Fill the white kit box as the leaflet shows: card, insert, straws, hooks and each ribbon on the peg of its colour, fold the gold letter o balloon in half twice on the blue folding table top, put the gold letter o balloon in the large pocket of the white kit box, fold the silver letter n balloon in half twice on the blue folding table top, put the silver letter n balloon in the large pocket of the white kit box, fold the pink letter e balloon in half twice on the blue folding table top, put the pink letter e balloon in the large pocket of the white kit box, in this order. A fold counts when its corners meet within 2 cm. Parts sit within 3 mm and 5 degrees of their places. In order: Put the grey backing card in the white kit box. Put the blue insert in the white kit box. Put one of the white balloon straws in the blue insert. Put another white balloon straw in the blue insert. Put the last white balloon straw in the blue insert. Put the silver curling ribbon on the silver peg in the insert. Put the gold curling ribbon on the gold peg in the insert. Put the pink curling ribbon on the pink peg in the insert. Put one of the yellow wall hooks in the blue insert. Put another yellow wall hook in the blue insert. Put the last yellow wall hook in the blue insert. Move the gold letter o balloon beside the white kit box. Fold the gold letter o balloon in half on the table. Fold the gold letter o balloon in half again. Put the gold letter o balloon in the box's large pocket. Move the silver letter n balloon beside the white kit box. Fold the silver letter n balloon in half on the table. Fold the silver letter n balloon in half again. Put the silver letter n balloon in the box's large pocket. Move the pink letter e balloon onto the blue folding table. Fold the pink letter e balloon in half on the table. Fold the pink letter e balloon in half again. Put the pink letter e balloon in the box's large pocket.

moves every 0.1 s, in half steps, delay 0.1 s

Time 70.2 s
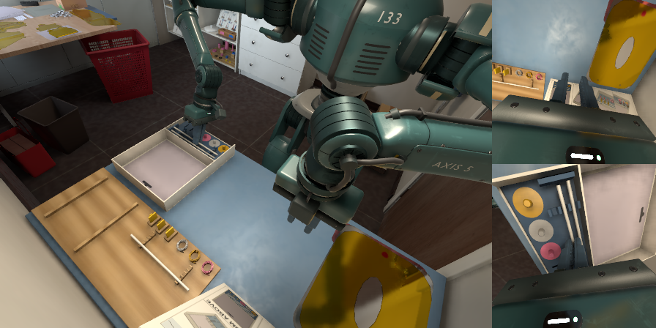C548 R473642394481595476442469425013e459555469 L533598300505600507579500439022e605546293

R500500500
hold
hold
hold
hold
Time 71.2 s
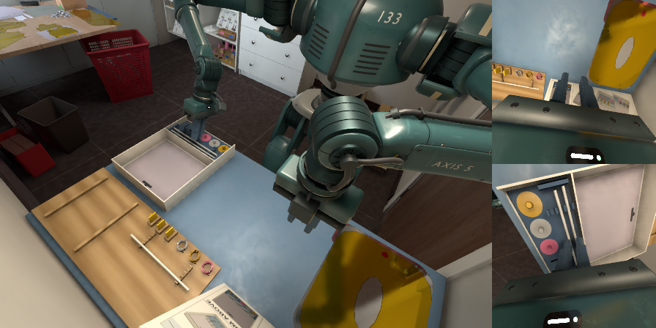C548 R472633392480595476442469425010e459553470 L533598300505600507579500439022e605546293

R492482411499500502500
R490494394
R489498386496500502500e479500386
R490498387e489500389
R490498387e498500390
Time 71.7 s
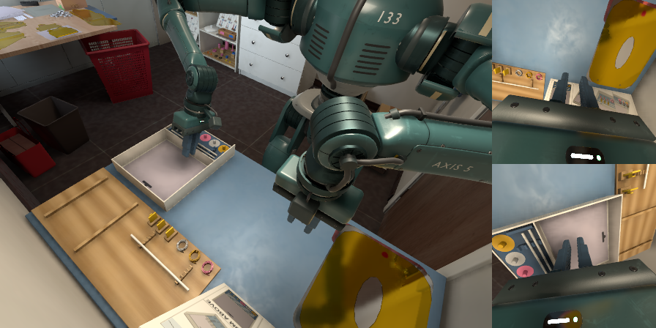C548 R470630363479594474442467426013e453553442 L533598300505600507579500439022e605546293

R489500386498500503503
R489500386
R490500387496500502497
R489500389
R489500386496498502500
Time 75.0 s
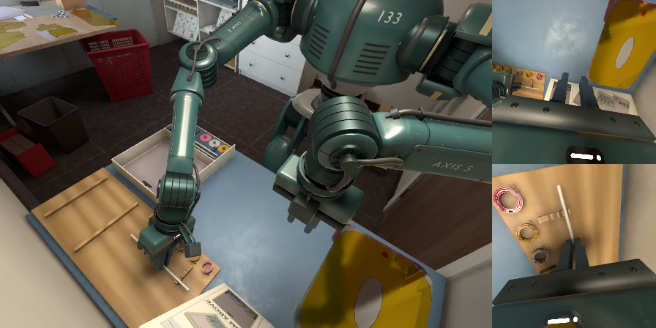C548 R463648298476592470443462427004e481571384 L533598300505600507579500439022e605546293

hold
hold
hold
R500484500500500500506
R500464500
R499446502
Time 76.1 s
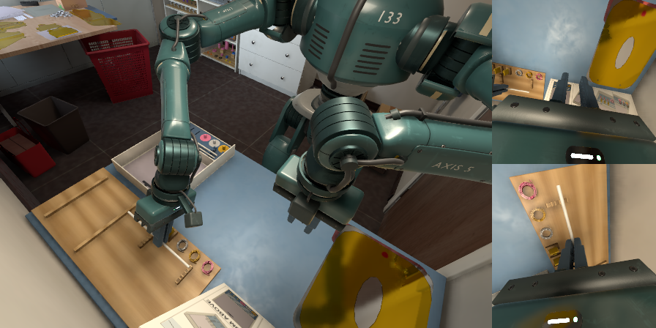C548 R465631310477593470443462427004e466558396 L533598300505600507579500439022e605546293

R515504622
R514504624502502497500
R514504624505502496500
R514502624
R514502621504500498500
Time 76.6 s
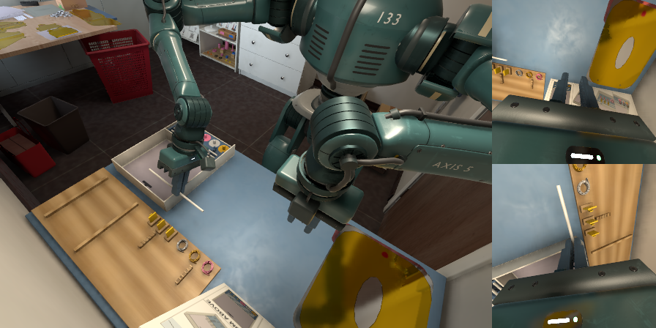C548 R469631343478593472442464427004e455555423 L533598300505600507579500439022e605546293

R514504621
R515504622502500497500
R515504622
R515504622504500498500e513494612
R515504619504500498500e521488614
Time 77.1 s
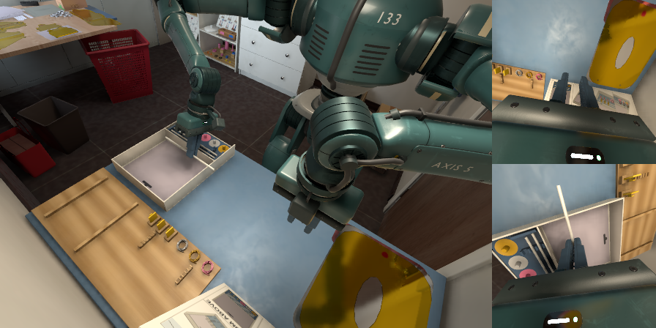C548 R473632376480594473442467426004e454554454 L533598300505600507579500439022e605546293

R512506610504500498500
R512510597
R507520563
R504528528
R501520508501500498500
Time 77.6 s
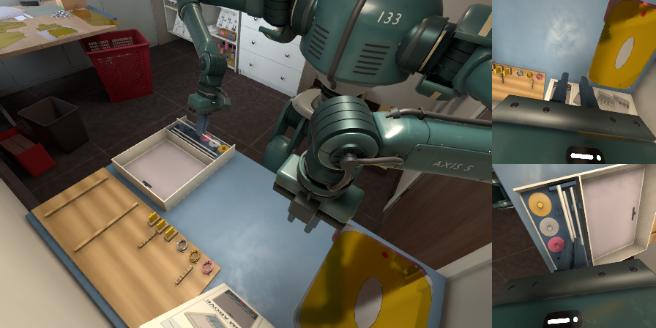C548 R476636397481595475441468425004e461553474 L533598300505600507579500439022e605546293

R499508502
hold
R500500500
hold
R497506500
R494514501502500501500
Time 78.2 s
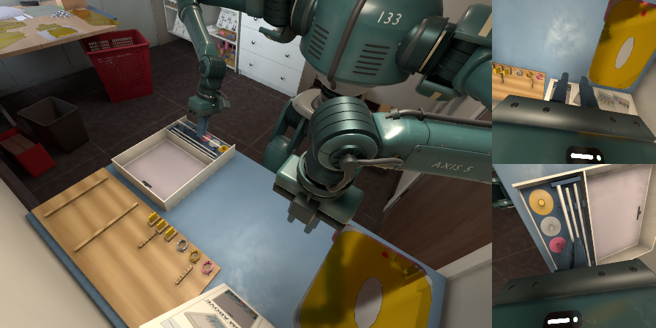C548 R475637397481595475441469425004e461554474 L533598300505600507579500439022e605546293

R496520499
R498520499
R500518500
R500514500500500500515
R500508500500500500506
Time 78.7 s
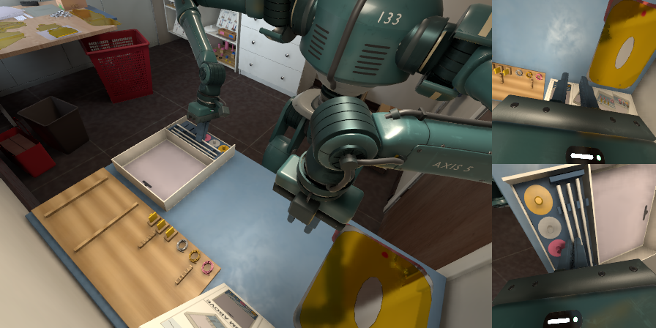C548 R475642397481595476441469425007e460555472 L533598300505600507579500439022e605546293

hold
hold
hold
hold
hold
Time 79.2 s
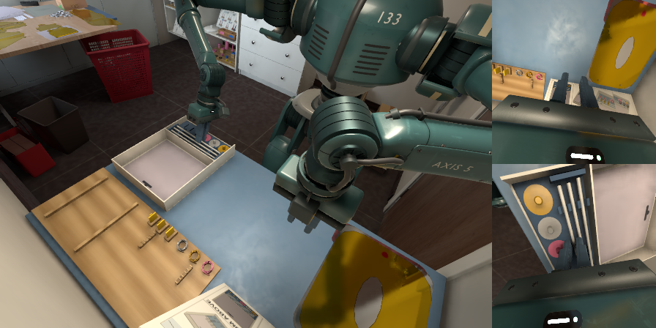C548 R475642397481595476441469425010e460555471 L533598300505600507579500439022e605546293

hold
R500500500
hold
R500492500
R500476500
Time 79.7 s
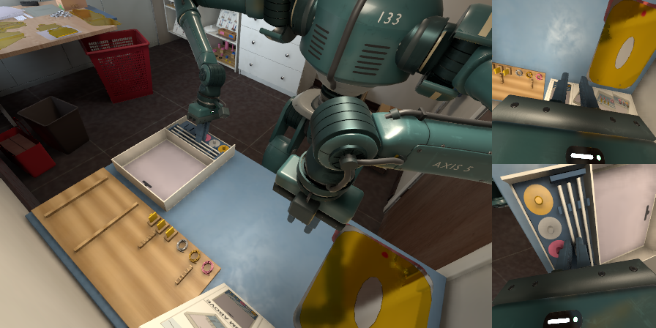C548 R475642397481595476441469425010e460555472 L533598300505600507579500439022e605546293

R500458493
R500444480501500498500
R498448453502500494524
R497466418504498491500
R498482390506498489500e459488381
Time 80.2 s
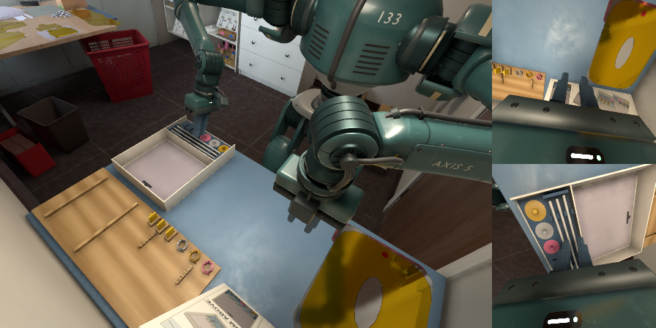C548 R475630387485596477441473424023e457553465 L533598300505600507579500439022e605546293

R498488380507500488500e468484370
R498488378505500486500
R498488378505498486500
R496488379504498488500
R497488378504498488500
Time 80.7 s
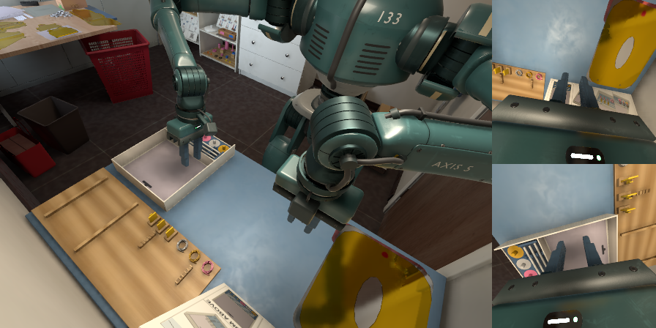C548 R474626353497599483439485422034e453551430 L533598300505600507579500439022e605546293

R499488379504498488500
R498488380504500488500
R497490382502500487500
R496492389504498488500
R495492404504498491500
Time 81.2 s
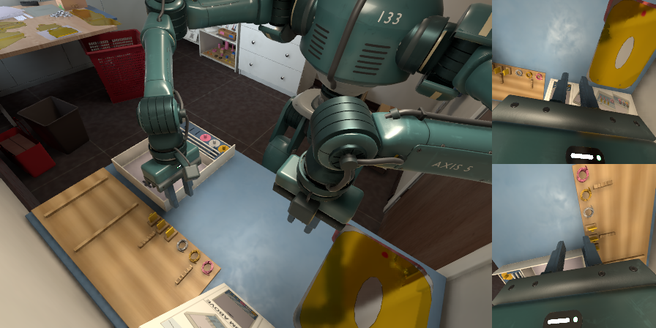C548 R473623320510599488439497421034e464554400 L533598300506600507579500439022e605546293

R496494429502500494500
R496496459500500497500
R495498484
hold
hold
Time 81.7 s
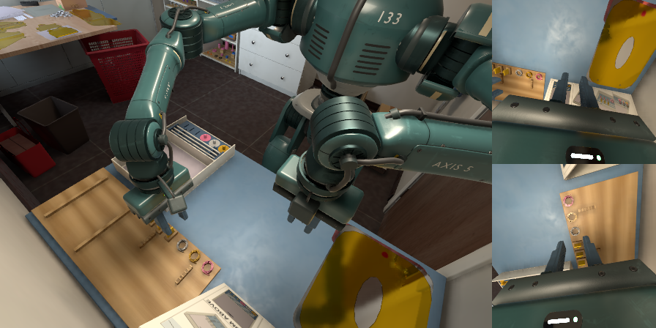C548 R473622310514599490439500421034e472556389 L533598300505600507579500439022e605546293

hold
hold
hold
R499502502
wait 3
R500502500 L500502500
R500512500e500508500 L500514500e500514500
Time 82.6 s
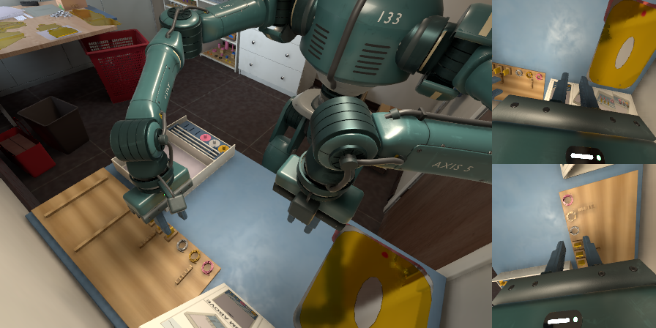C548 R472622310513599489439500421034e471556389 L533598300505600507579500439022e605546293

R500530500e500526500 L500530500e500530500
R500544500e501540498 L500544500e499540502
R500548500e501542498 L500548500e500544500
R500546500e501542498 L500546500e500544500
R500540500e500540500 L500540500e500540500
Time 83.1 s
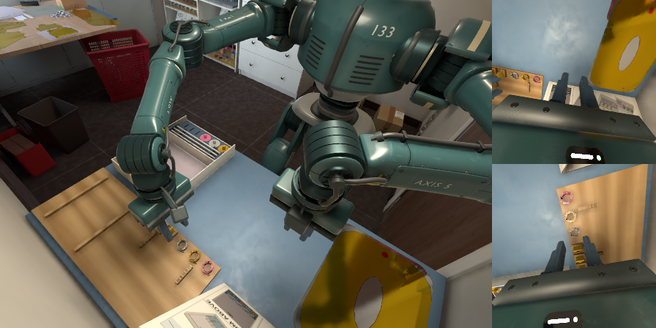C548 R472633310513599489439500421034e472566389 L533608300506600507579500439022e605556293

R500538500e500540500 L500538500e500538500
R500534500e500536500 L500534500e500536500
R500530500e500532500 L500530500e500532500
R500518500e497524500 L500518500e500524500
hold
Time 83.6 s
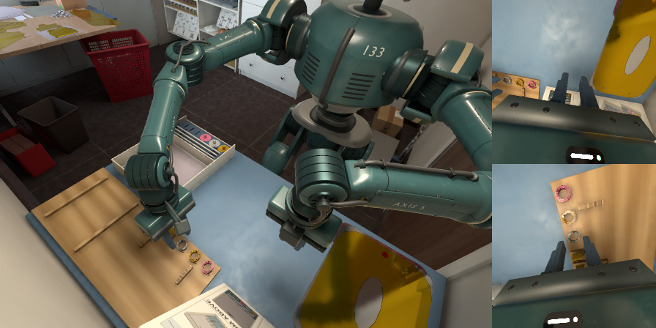C548 R473642310513599489439500421034e471575389 L533618300506600507579500439022e605565293

hold
hold
hold
R500504500
R502508501
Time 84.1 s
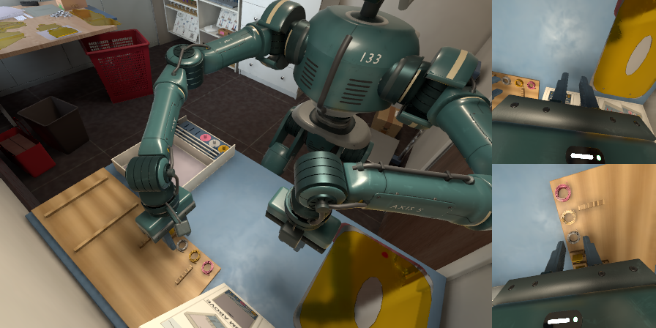C548 R472642310513599489439500421034e471575389 L533617300505600507580500439022e605566293

R504516501
R504524501
R503530500
R500528500498502499500
R500520500
